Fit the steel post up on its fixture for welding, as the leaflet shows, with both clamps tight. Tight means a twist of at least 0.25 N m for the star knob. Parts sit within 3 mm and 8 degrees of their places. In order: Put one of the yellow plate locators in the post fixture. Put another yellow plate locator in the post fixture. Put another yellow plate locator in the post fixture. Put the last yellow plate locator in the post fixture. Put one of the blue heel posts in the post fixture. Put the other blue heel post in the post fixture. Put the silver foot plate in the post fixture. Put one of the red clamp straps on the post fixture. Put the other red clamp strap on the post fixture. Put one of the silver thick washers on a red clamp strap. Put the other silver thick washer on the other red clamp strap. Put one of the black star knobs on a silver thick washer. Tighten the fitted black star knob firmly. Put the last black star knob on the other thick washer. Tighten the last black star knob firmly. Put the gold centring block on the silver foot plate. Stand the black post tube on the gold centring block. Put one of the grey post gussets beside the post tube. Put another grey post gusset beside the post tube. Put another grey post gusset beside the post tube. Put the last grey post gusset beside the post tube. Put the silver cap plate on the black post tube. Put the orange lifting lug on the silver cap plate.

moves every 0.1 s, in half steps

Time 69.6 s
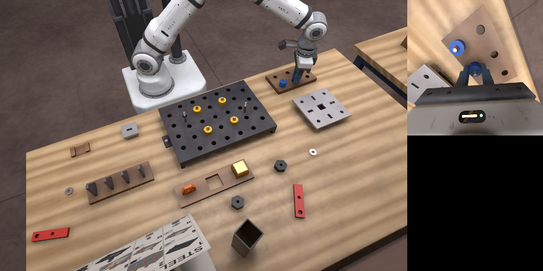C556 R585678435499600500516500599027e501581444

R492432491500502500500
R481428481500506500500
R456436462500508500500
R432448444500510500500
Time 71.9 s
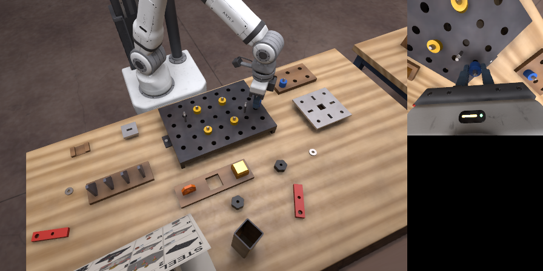C556 R540667395499600500541501591027e469564434

R498502503
R498504503
R499508502
R500510500
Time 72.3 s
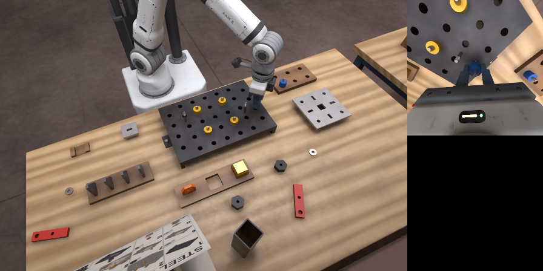C556 R540668395499600500541501591027e469564434

R500510500
R500510500
R500510500
R500510500
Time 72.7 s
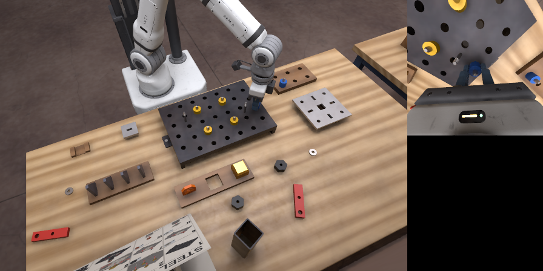C556 R540671395499600500541501591027e470564434

R500510500
R500510500
R500510500
hold
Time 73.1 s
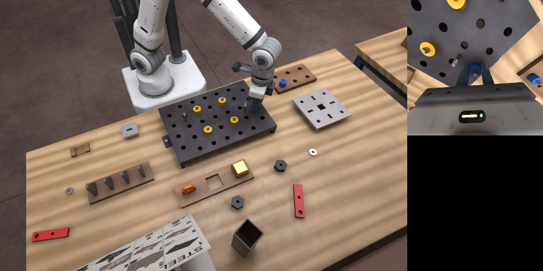C556 R540672395499600500541500591027e471565433

hold
R500500500
hold
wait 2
R500500500500500500515
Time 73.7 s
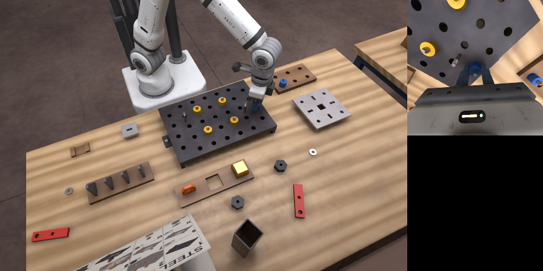C556 R540672395499600500541500591027e471565433

R500500500500500500512
hold
hold
R500492500
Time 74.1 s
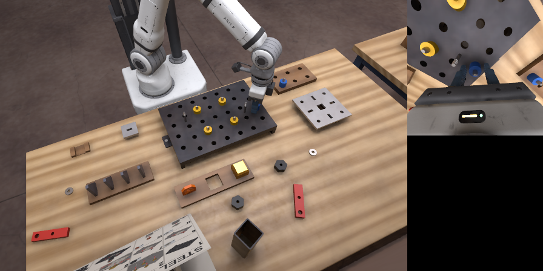C556 R540672395499600500541500591042e471565433

R500472500
R503446502500498500505
R507424508500496500500
R519420521500494500500
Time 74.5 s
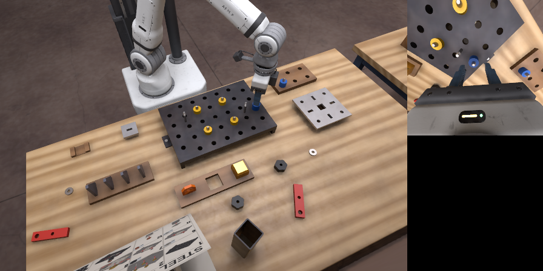C556 R541659396499600500539501592047e467563436

R543436547500490500500
R566462569500486500500
R578490586500482500500
R584508592500482500500
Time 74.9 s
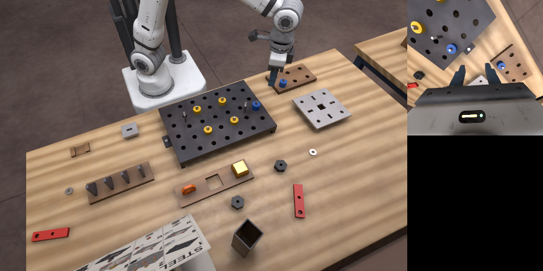C556 R555653412499600499529501596047e471564440

R587518594500482500500
R580530587500482500500
R562554568501486498500
R539566544501490498500
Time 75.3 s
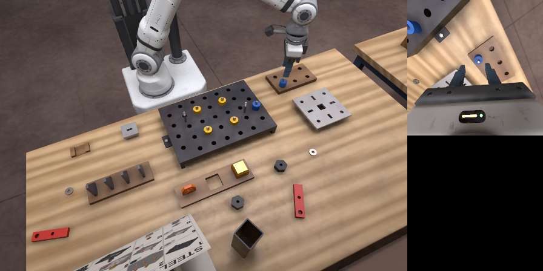C556 R570662428499600499518501598047e484569443

R519556519
R505536504
R498518499
R498510499
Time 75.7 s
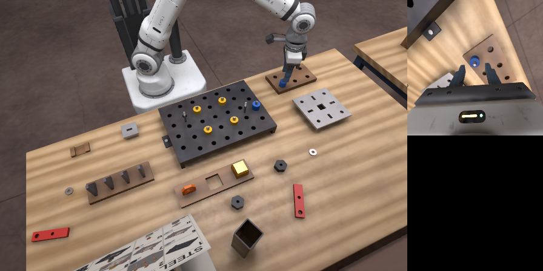C556 R572668429499600499516501599047e488571444

hold
R500502500
R499502502
R499502502500498500500
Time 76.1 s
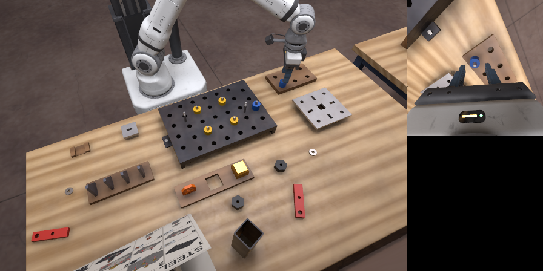C556 R572669430499600499516501599047e488571444

R500500500
hold
hold
R498512499
R498526499502502501500
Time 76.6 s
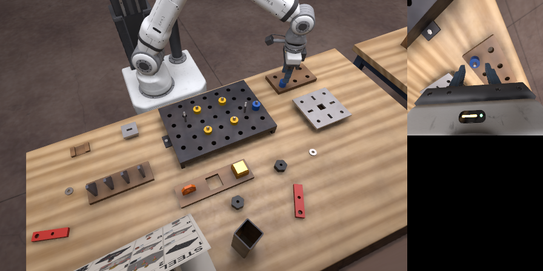C556 R572670429499600499516501599047e489572443

R498536499
R500536500
R500528500
R500518500
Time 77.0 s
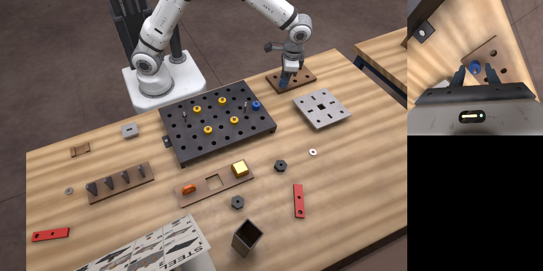C556 R571677429499600500517500599047e492573443

R500508500
R500502500
hold
R500500500500500500460
R500500500500500500460
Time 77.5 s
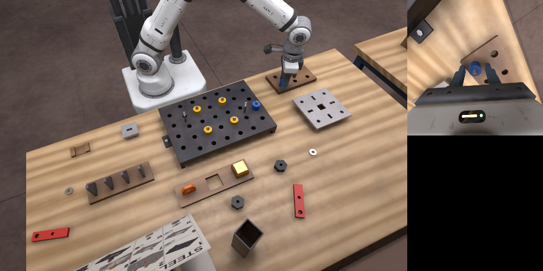C556 R571678429499600500517500599047e492574443

R500500500500500500460
hold
R500498500500500500462
hold
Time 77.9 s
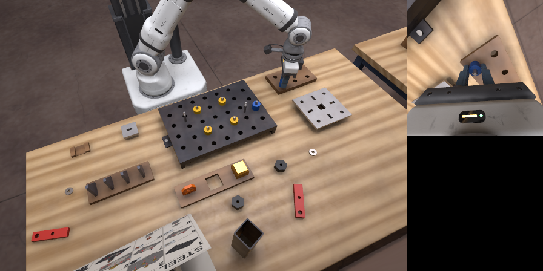C556 R572678429499600500517500599027e492574443

hold
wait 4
R500476500
R498450499
R491430496
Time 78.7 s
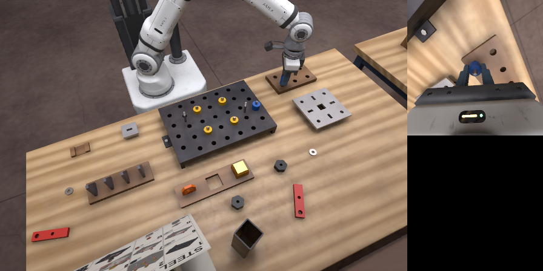C556 R572673429499600500517500599027e490573443

R480424490500502500500
R458428479500504500500
R433438466500506500500
R411460456500506500500
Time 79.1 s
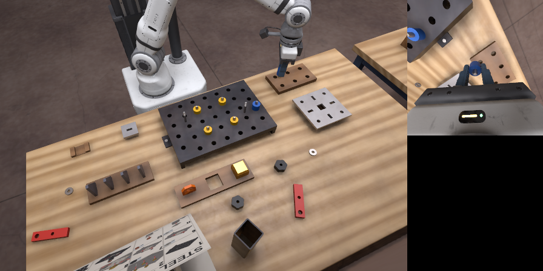C556 R563659425499600500519500598027e478566443

R397480454500506500500
R393488450499506502500
R390486446499508502500
R388486447499508502500
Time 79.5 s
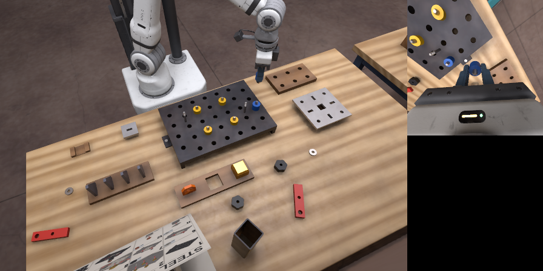C556 R540655414500600500524500597027e460560444

R387486448500508503500
R389488448500508503500
R390488446499508502500
R392488445499508502500
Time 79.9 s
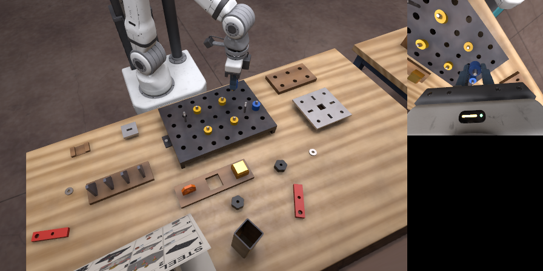C556 R517652403499600500530500596027e444557448

R392488445499508502500
R393490446499508502500
R392490447499508502500
R392488447499506502500
